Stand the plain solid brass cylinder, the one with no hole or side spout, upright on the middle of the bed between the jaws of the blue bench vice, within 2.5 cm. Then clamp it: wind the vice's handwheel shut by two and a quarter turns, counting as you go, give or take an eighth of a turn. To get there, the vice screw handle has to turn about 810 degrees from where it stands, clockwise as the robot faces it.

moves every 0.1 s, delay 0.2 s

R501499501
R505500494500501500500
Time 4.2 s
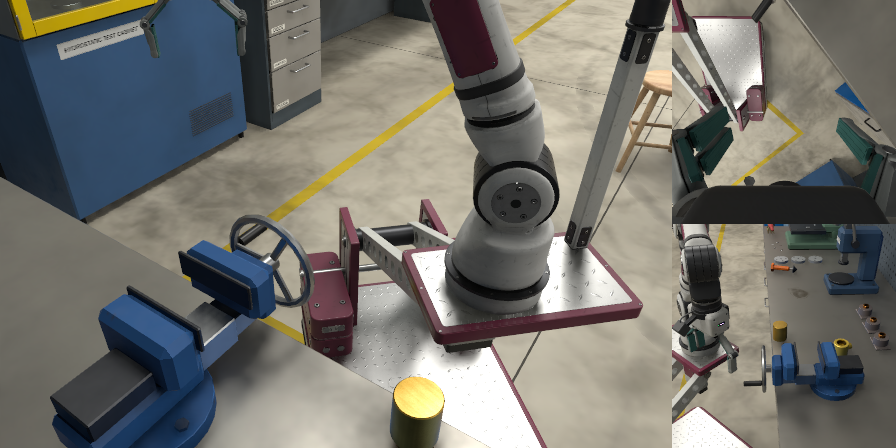C536 R447578472499600495402499482120e529521439

R511502484500503500500
R519505473500505500500
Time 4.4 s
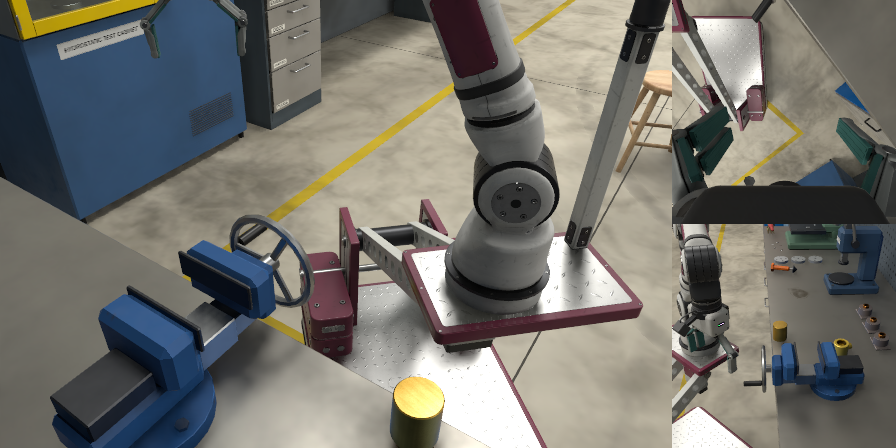C536 R447579471500600495402499483120e530521438

R526507465500507500500
R529508461500508500500
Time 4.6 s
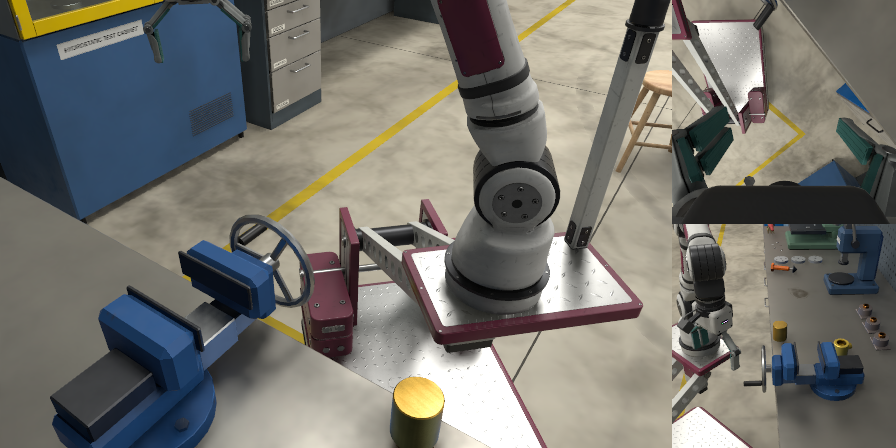C536 R451580465499600495401499486120e535519435

R529509459500509500500
R529509459499509500500
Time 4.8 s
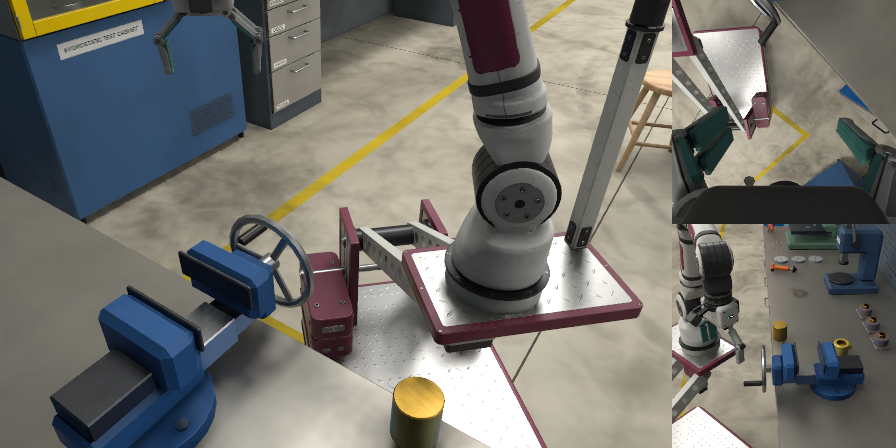C536 R457582457499600496400498492120e543516432

R530509459499508500475
R530509460500508499500
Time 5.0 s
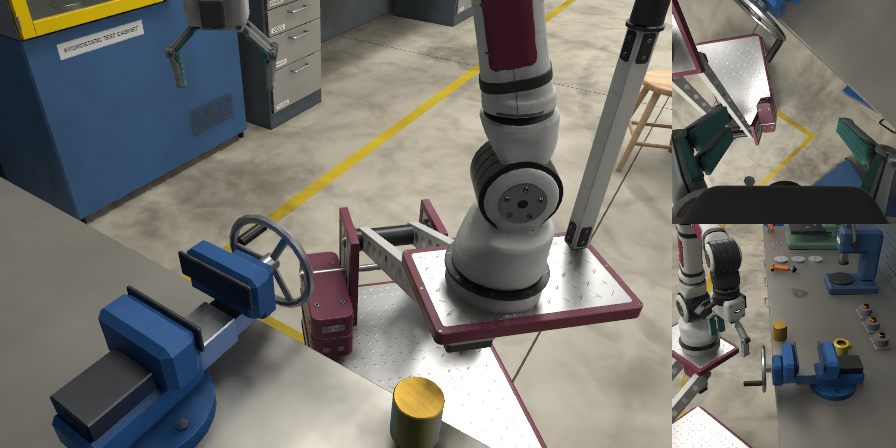C536 R463585448498600496400498499120e550514430

R530509459500508499500
R529509459499508500500
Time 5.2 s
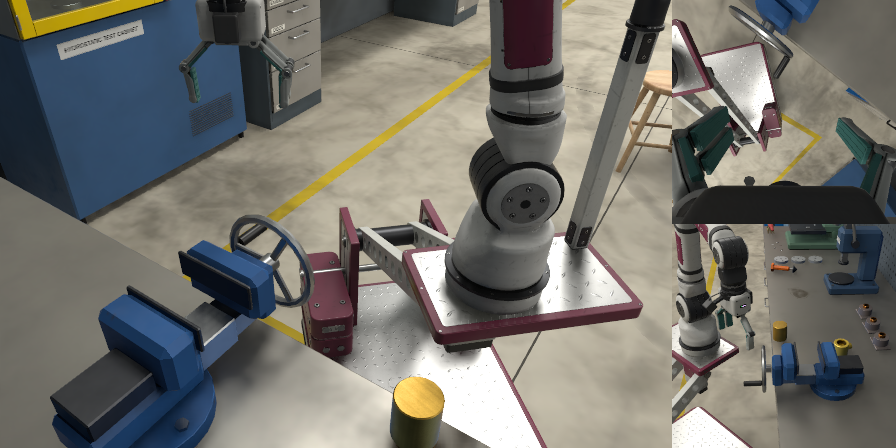C536 R470587439498600496400498505105e557513429

R529509458499508500500
R529509458499508499500
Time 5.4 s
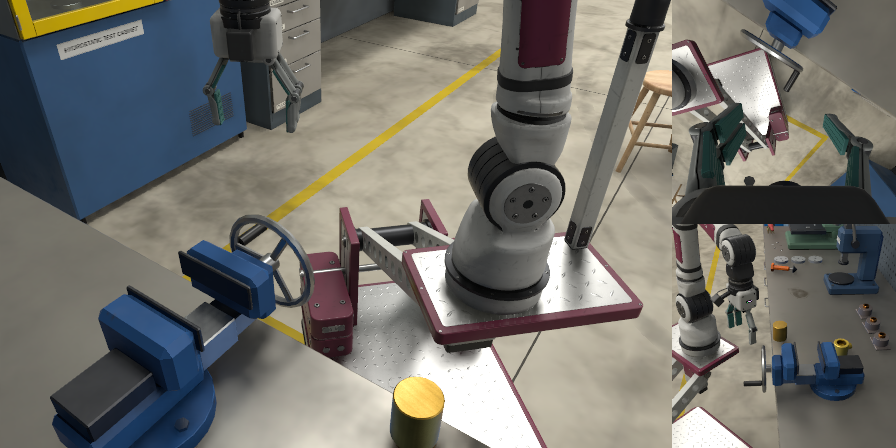C536 R476589430497600496401498512095e564512429

R529508459500508499500
R529508459500509500500
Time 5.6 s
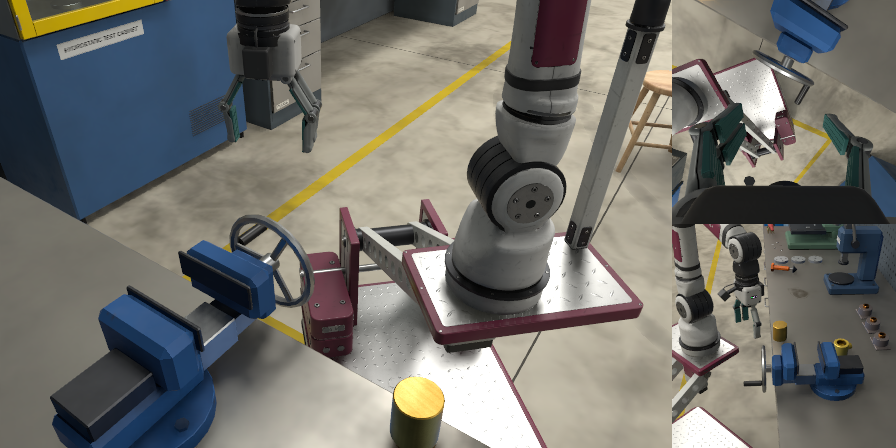C536 R482592421497600496402498518095e569512429

R529509459499509500500e518501498
R529509459499508499500e515501497
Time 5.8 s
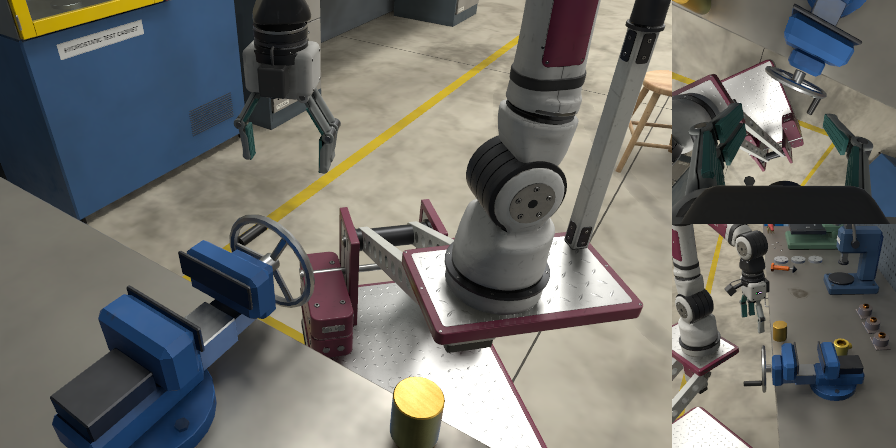C536 R489594412497600497403498524095e573512429

R529509460499508499500
R529509459499508500500
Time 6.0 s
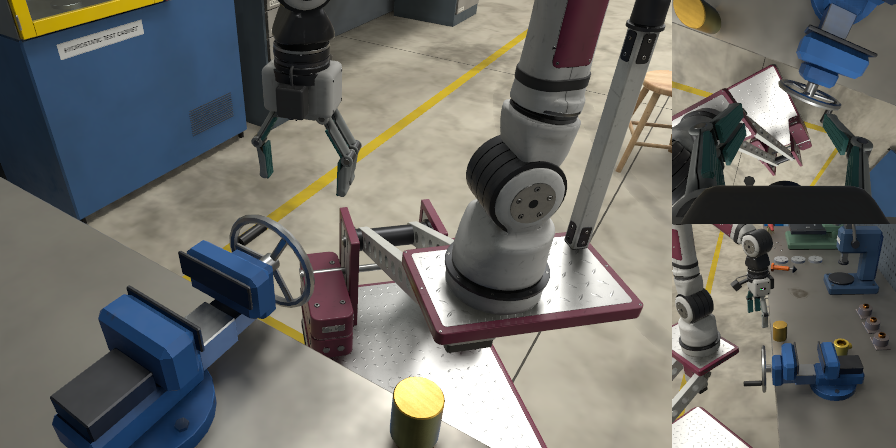C536 R495596403497600497405498530095e576513428

R529509459499508500500
R529510459499508499500
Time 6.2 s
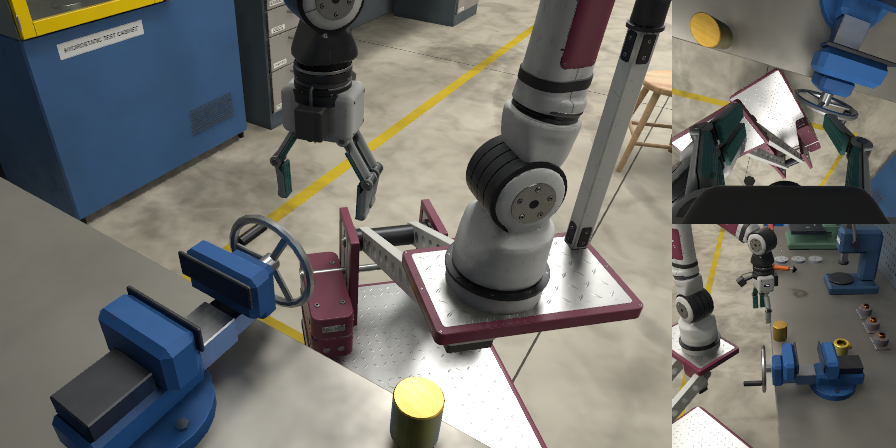C536 R501599394496600497407498536095e579513428

R528512459499508499500
R528515461499508500500
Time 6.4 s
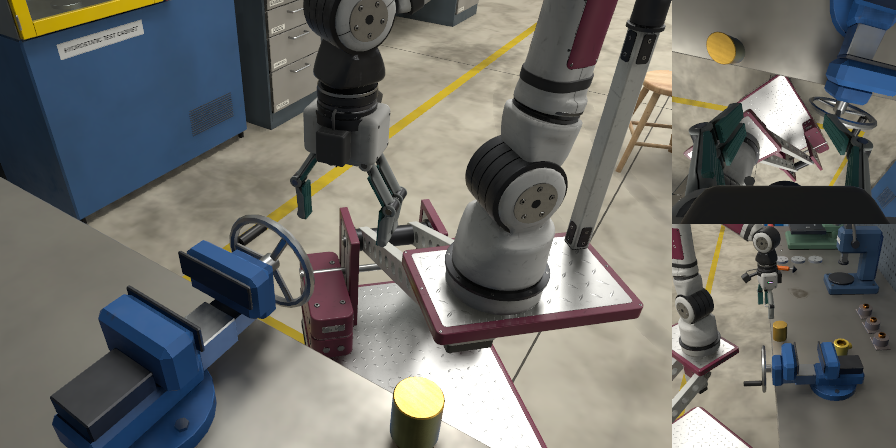C536 R508601385496600497409498542095e579513428

R527518461499508500500
R525522463499508499500
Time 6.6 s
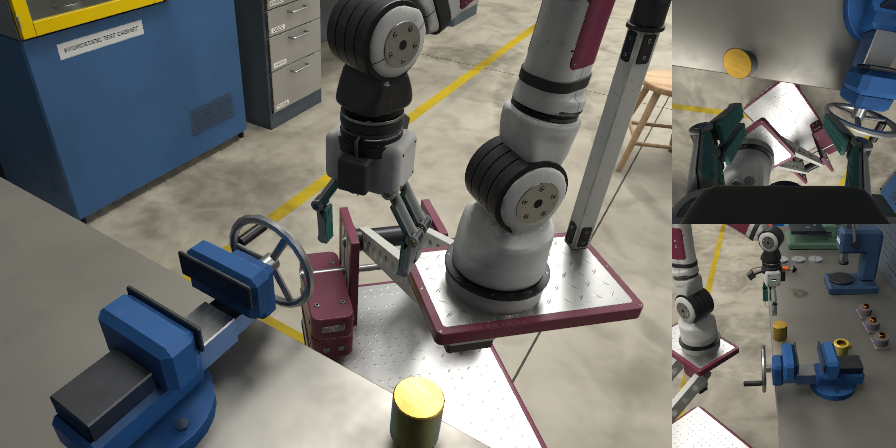C536 R514605376496600497412498547095e578513427

R523527465499508499500
R519533471499506500500
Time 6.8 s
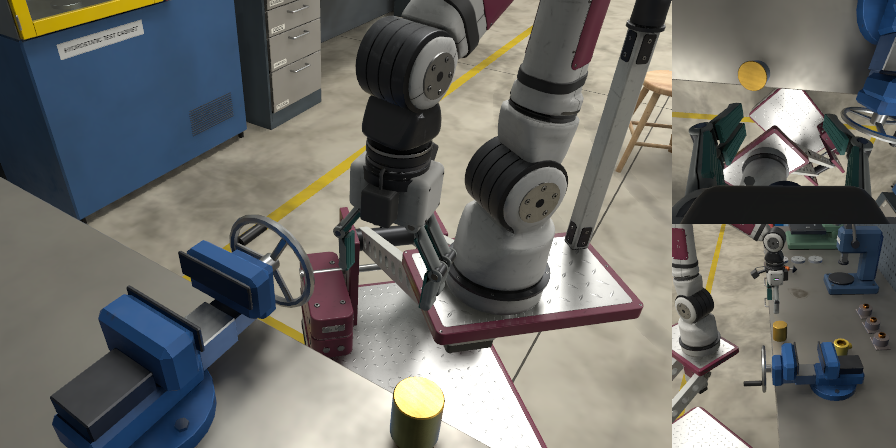C536 R520610368496600498415498553095e574512426

R516539477
R511539485
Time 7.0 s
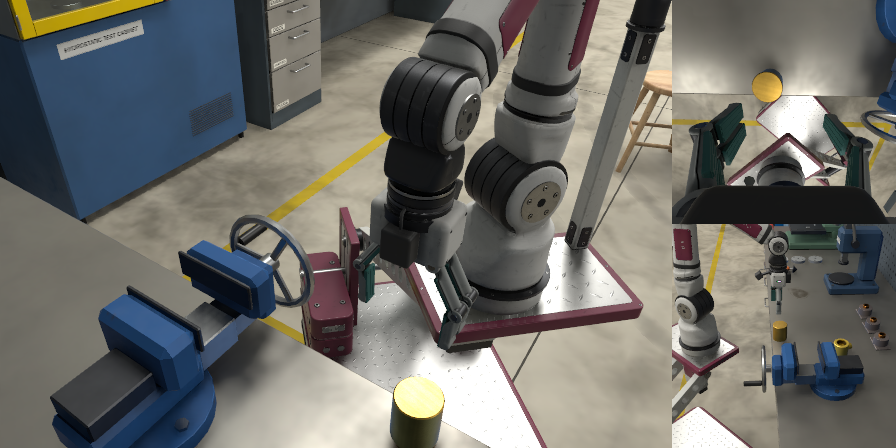C536 R524617361496600498418498557095e569512422

R505533492
R501521498
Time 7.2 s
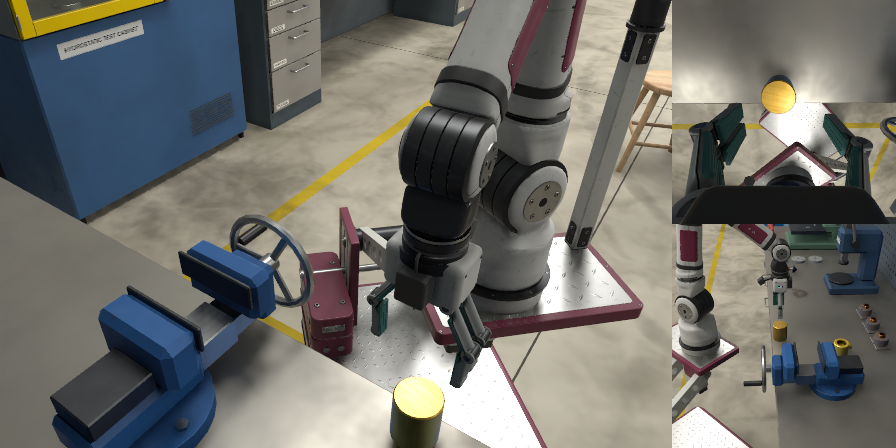C536 R527626358496600498418498557095e562513418

R500508500
hold
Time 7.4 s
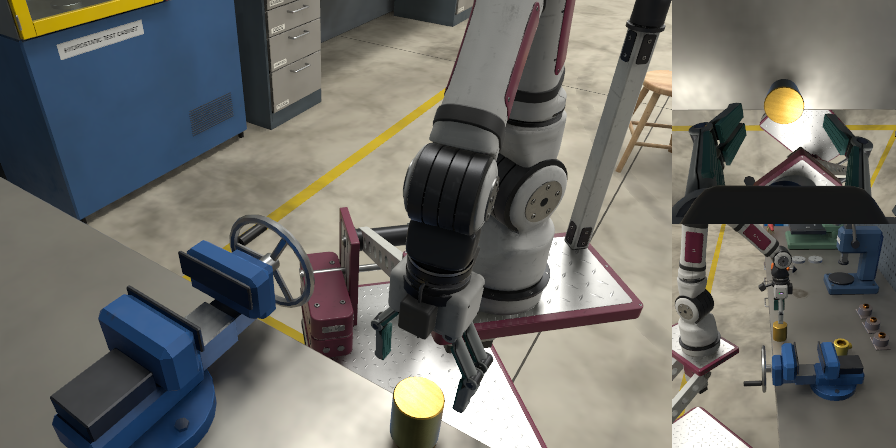C536 R527632357496600498418498557095e558514416

hold
hold
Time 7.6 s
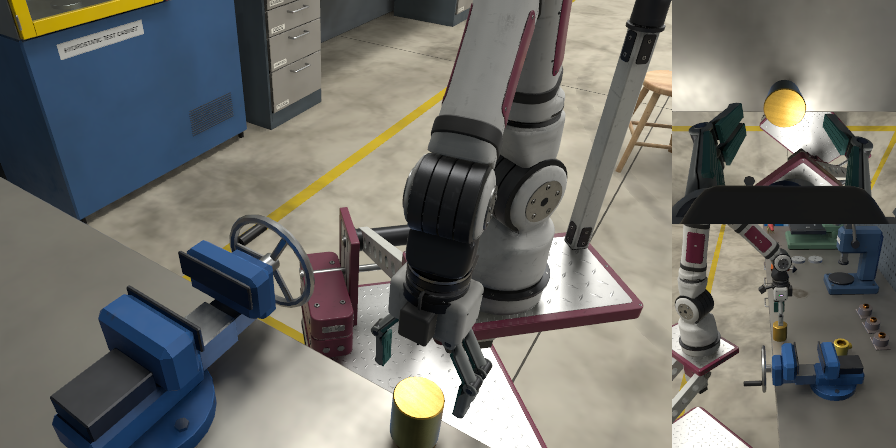C536 R527632357496600497418498557095e557514416

hold
R500498501
R499497502
hold
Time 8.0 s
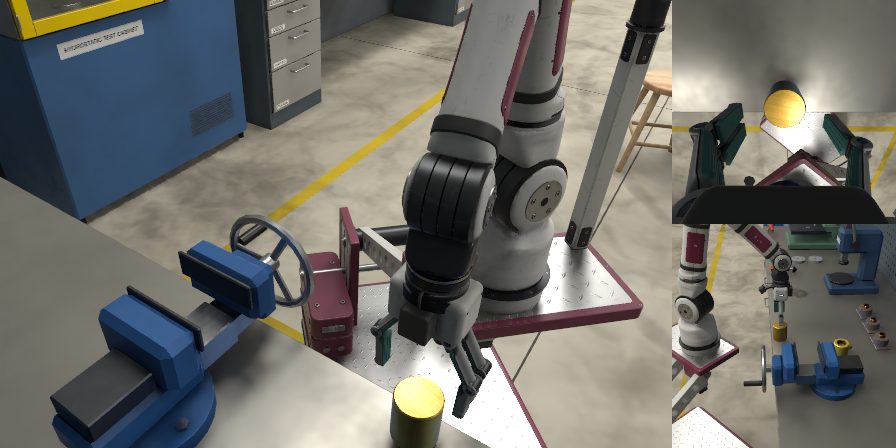C536 R527632357496600497418498557095e557514416

hold
R500500500
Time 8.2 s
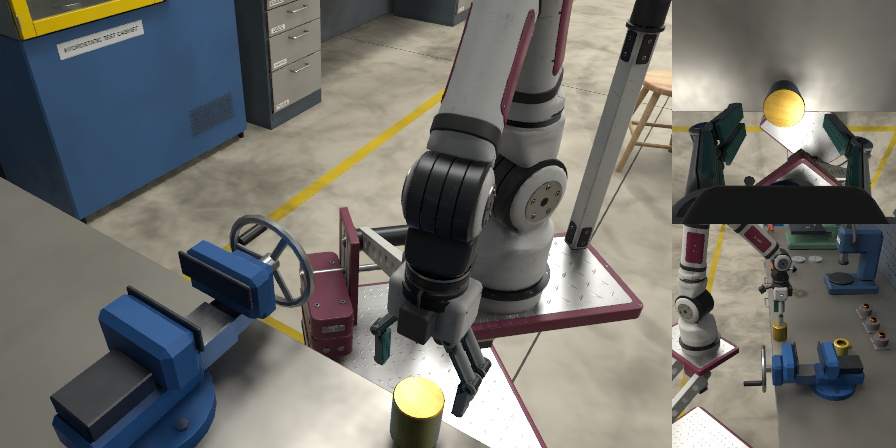C536 R527632357496600497418498557095e558514416

R500508500
R500519500e480504492
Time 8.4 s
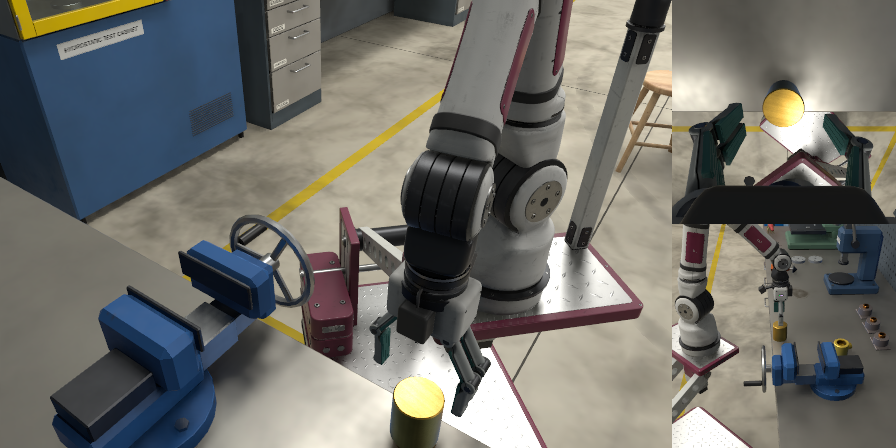C536 R527632357496600497418498557095e557514416

R500528501
R500532501500500499500
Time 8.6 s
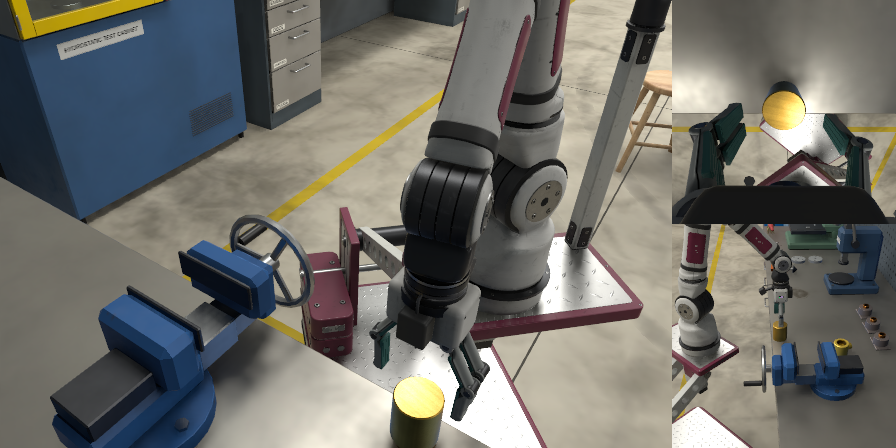C536 R527636357496600497418498557095e553514414

R500528500
R500520500
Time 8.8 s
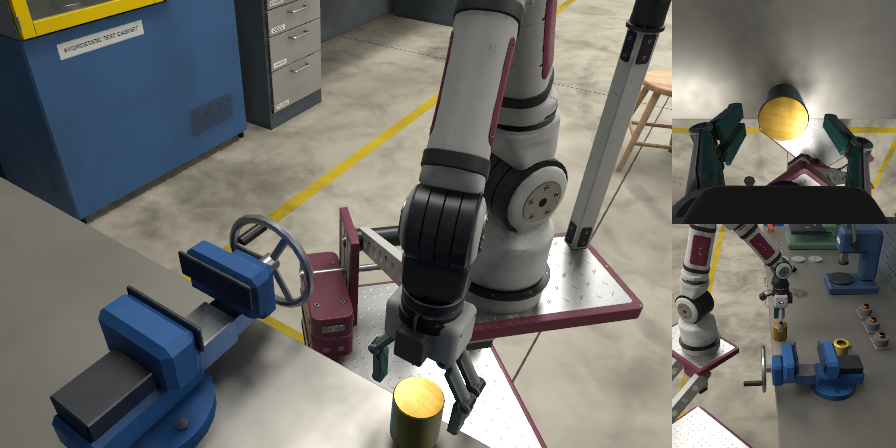C536 R527643357497600498418499557095e547516410

R500510501
hold
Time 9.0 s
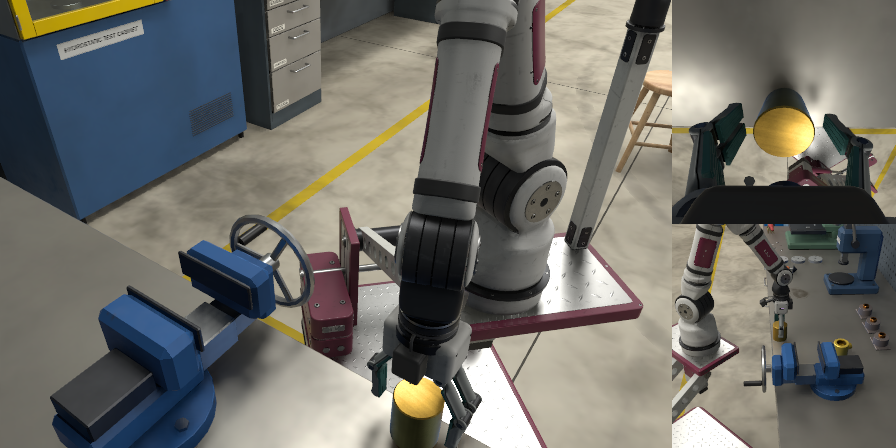C536 R527649357497600498418499557095e543518407

R500498501
R501498500500500500460
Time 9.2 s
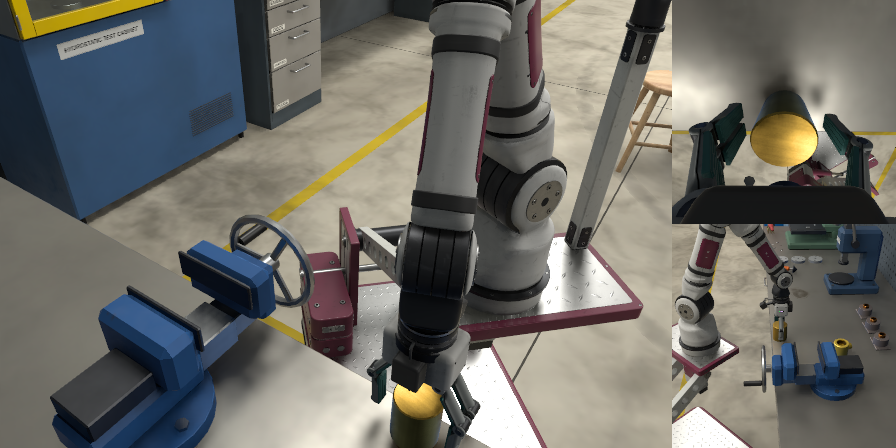C536 R527650357497600497418499557095e542518407

R500498500500500500460
R500498501500500500460
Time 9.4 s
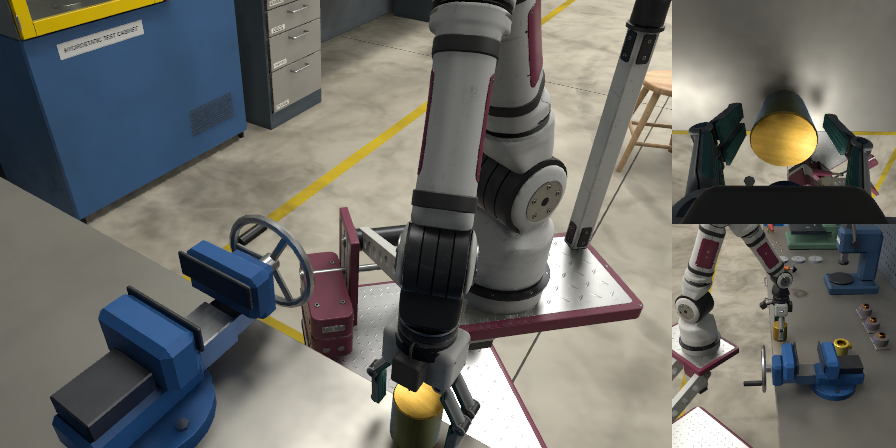C536 R527649356497600497418499557092e542518407

R500498501500500500460
R501498501500500500490
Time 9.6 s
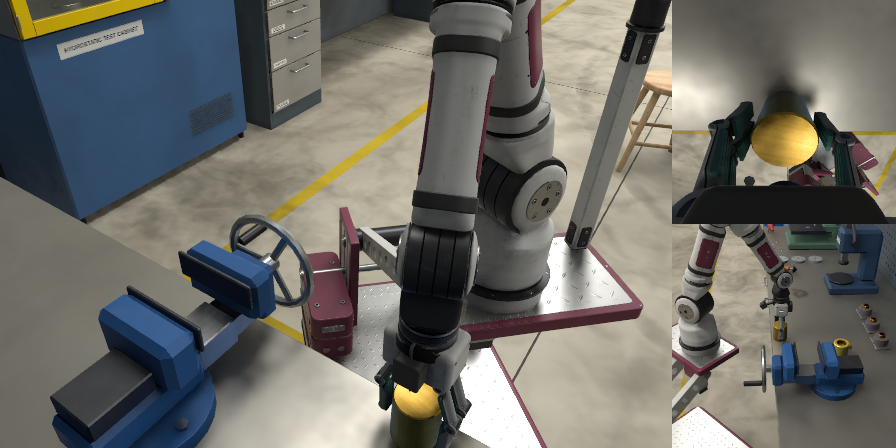C536 R527649356497600497418499557061e542518407

R501498501500500500490
R501498501500500500490
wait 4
R501487501
R501475501
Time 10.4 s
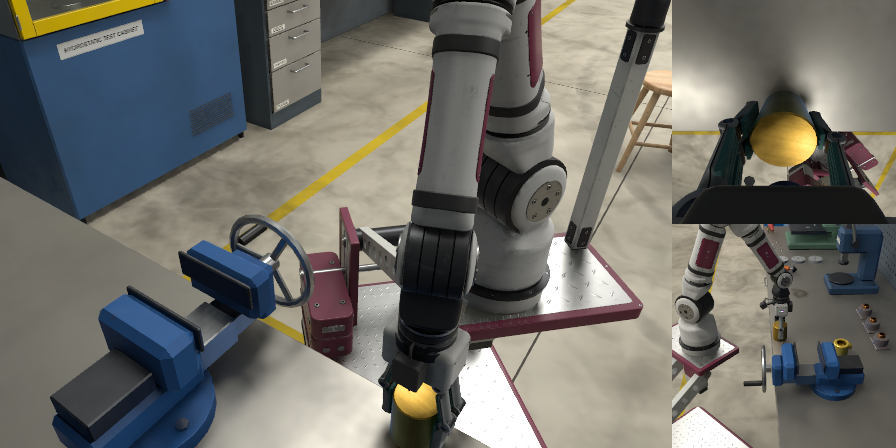C536 R527649356497600497418499557061e542518407

R499459500
R498449500
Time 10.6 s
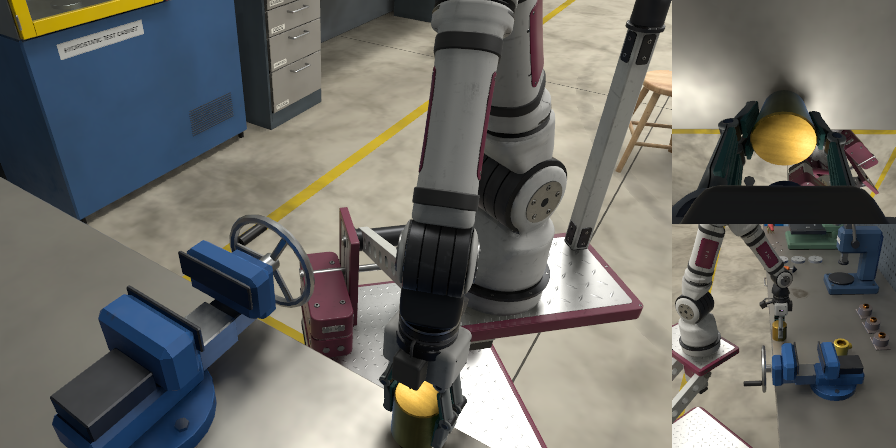C536 R527646357497600498418499557061e545517409

R497444501
R494442502
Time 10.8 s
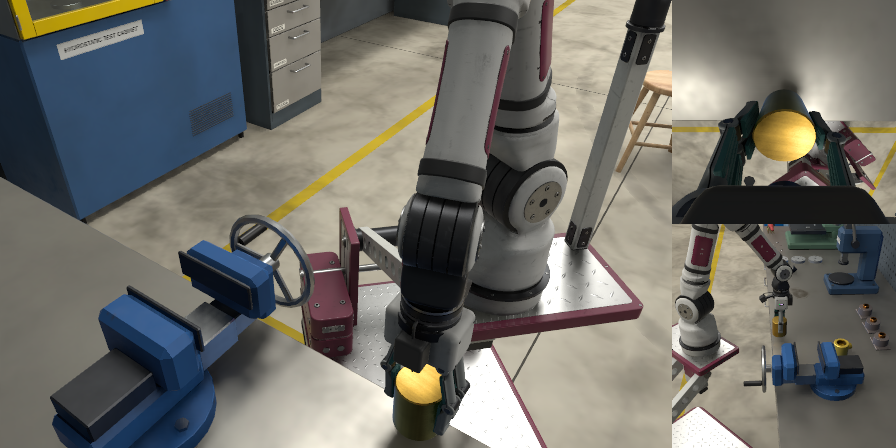C536 R527637357497600498418499557061e552515414

R487445504
R479448507
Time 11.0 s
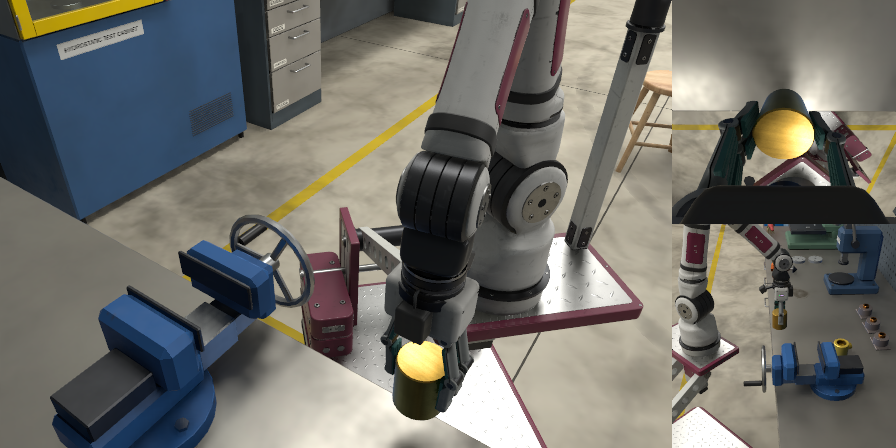C536 R526626357497600498418499557061e560513418

R469450511
R462458514499500501500
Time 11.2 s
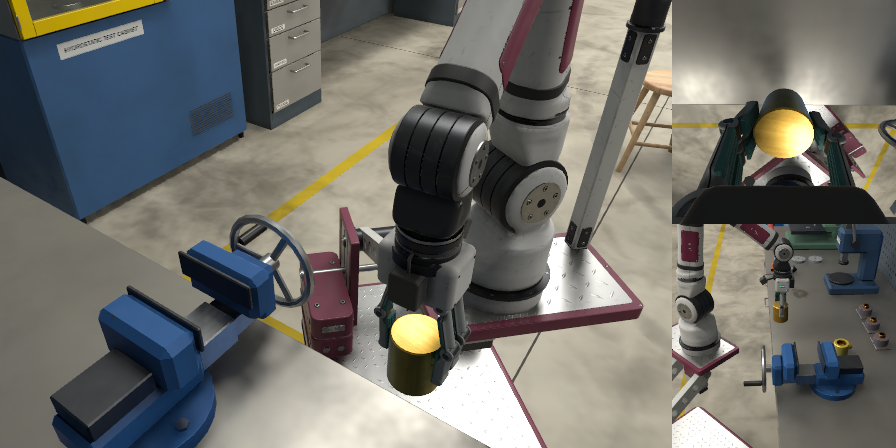C536 R522616359497600498418499557061e565513421

R455472517
R453485518
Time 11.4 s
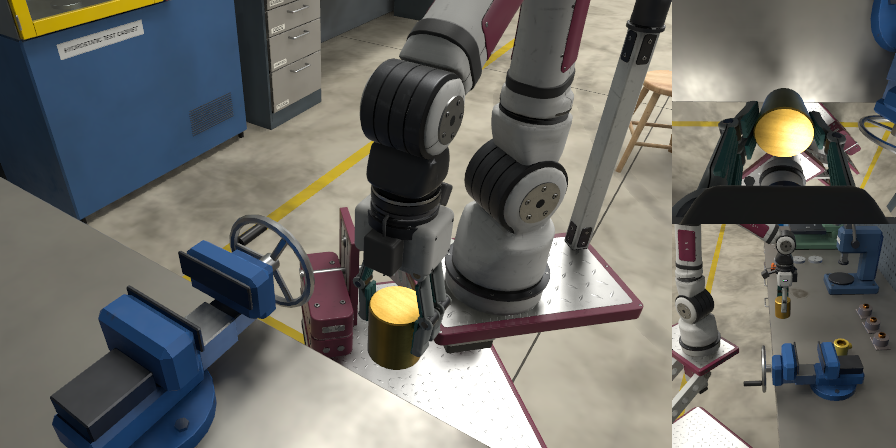C536 R514608362497600498418499557060e566512422

R450492519
R451495519
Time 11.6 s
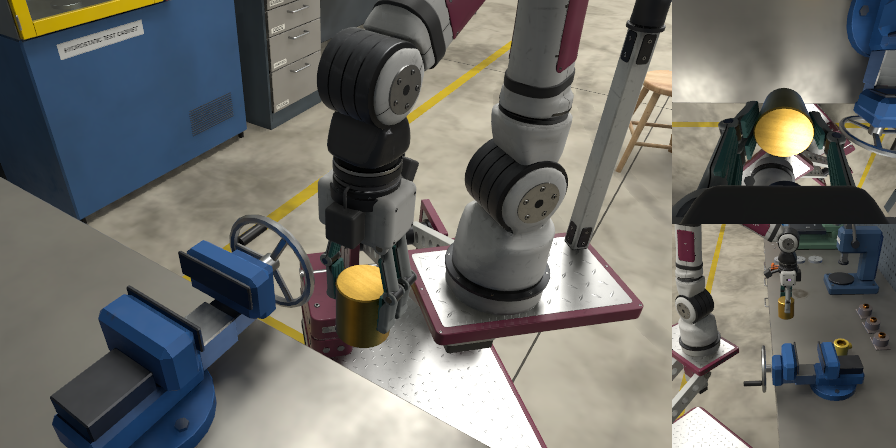C536 R504606365497600497418499557061e563513421

R452496518
R451495518e468505500
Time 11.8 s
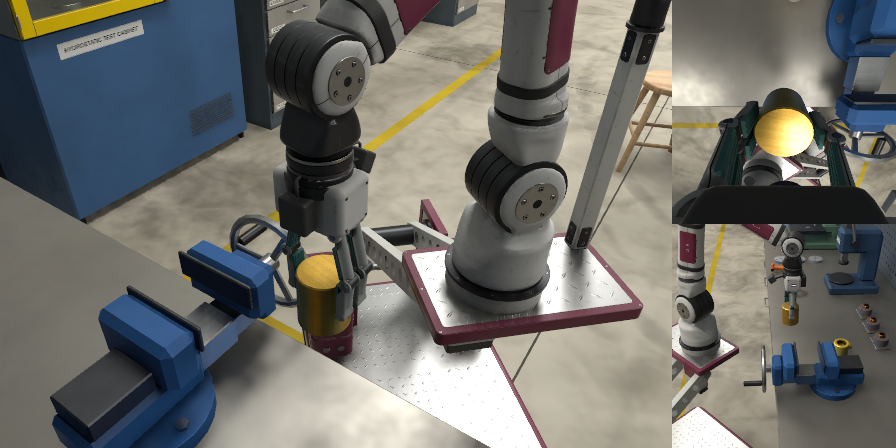C536 R494607369497600497418499557061e556513420

R452494518
R453493519
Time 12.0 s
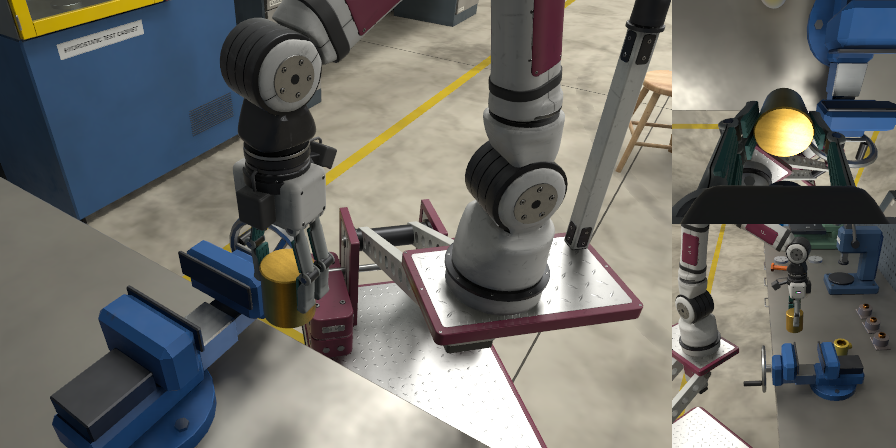C536 R483607373497600497418499557061e549515420

R454494517
R455494517
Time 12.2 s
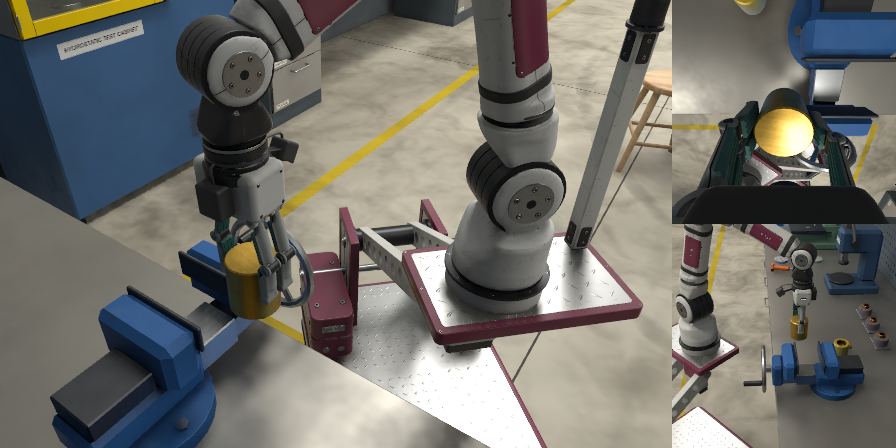C536 R473608377497600497418499557061e542516420

R462494515
R472493511
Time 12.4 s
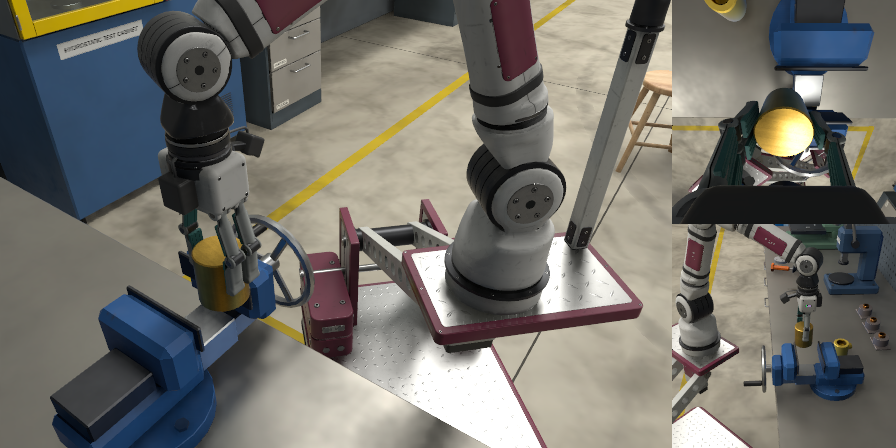C536 R463608380497600497418499557061e535518420

R486493506
R497492502
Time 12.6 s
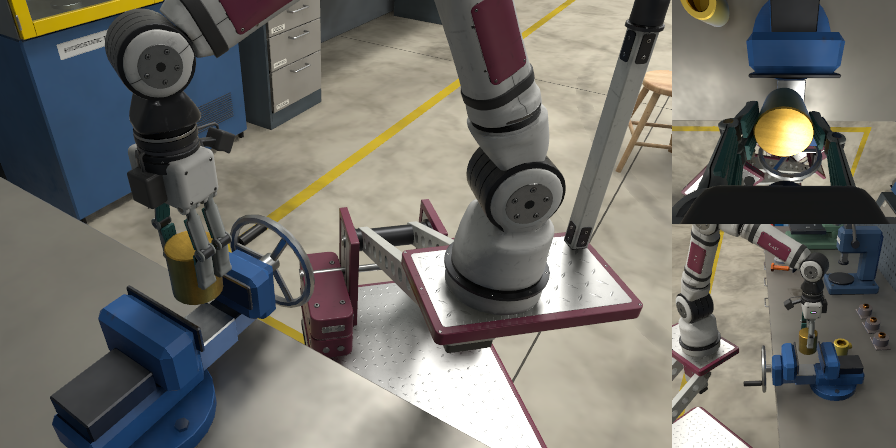C536 R456608383497600497418499557061e530520421

hold
hold
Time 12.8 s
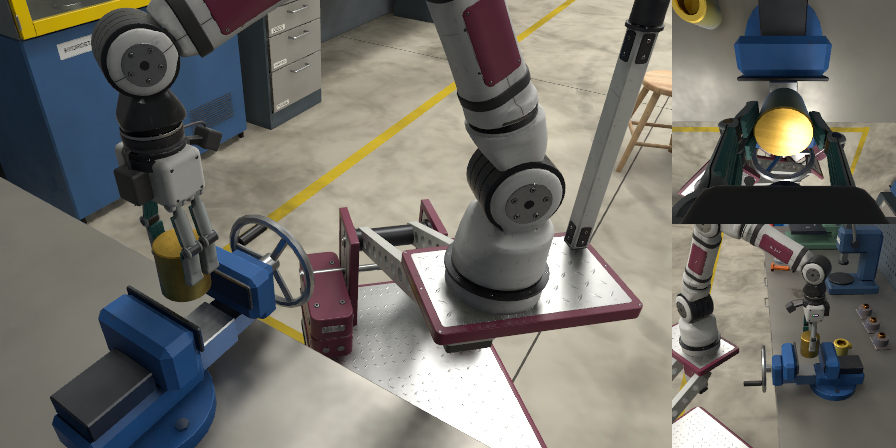C536 R455608383497600497418499557061e530521421

hold
hold
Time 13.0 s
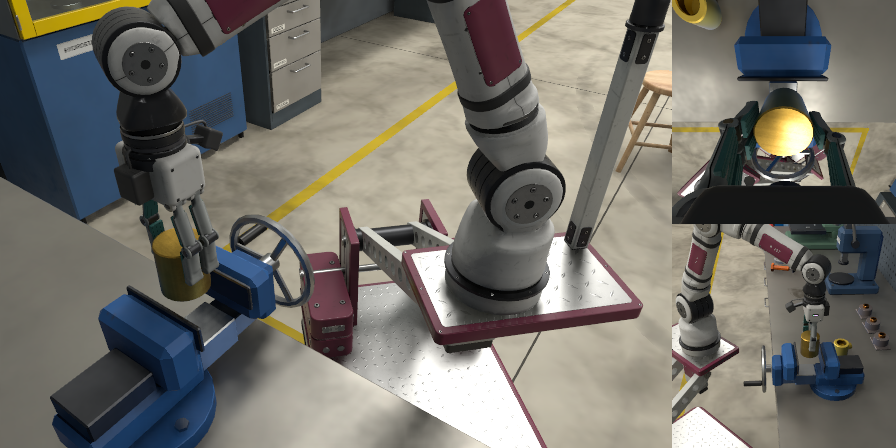C536 R455608383496600497418499557061e530520421

hold
R503493500
hold
R502492501
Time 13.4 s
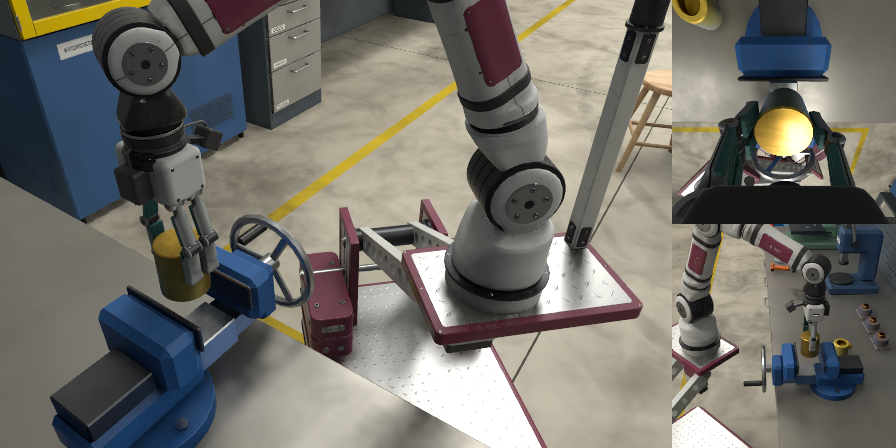C536 R455608383496600497418499557061e530520421

hold
hold
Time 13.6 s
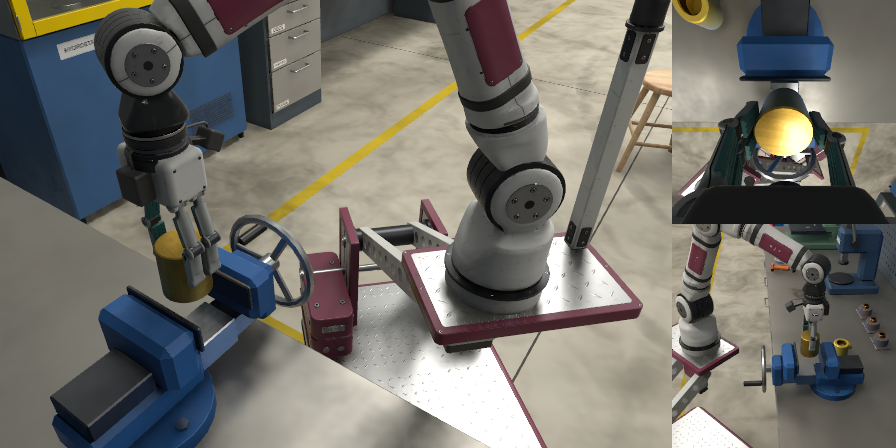C536 R456608383496600497418499557061e530520421

R501500501
R500507501
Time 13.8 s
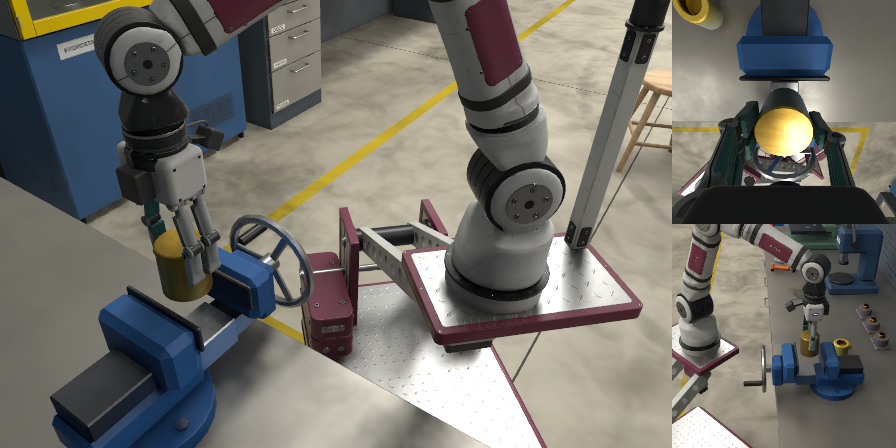C536 R456608383496600497418499557061e530520421

R500515501
R501519502
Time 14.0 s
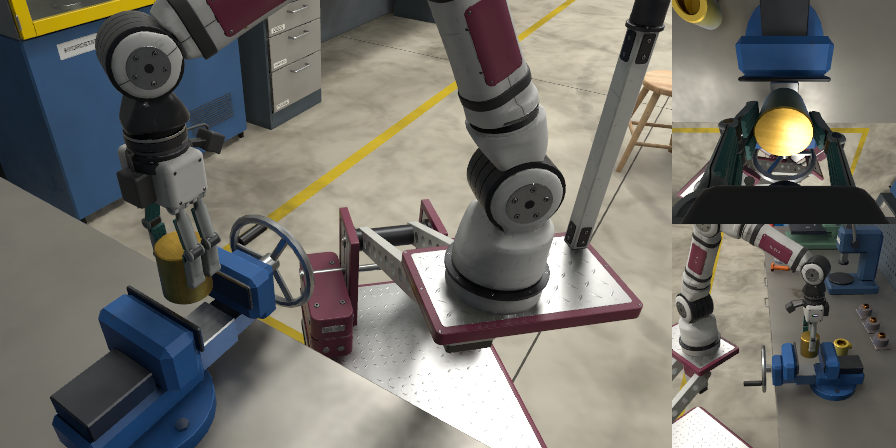C536 R455611383496600497418499557061e529521420

R501521502
R501519502
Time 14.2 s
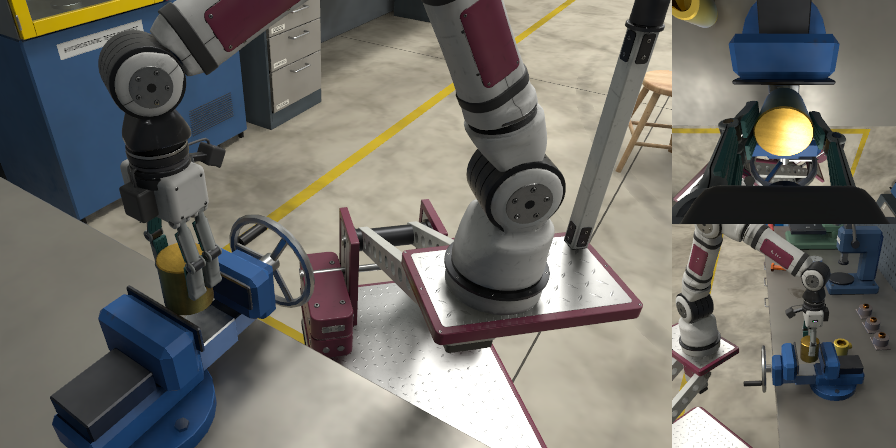C536 R455617383496600497418499557061e527522420

R501513501
R501507501500500501500e494503502
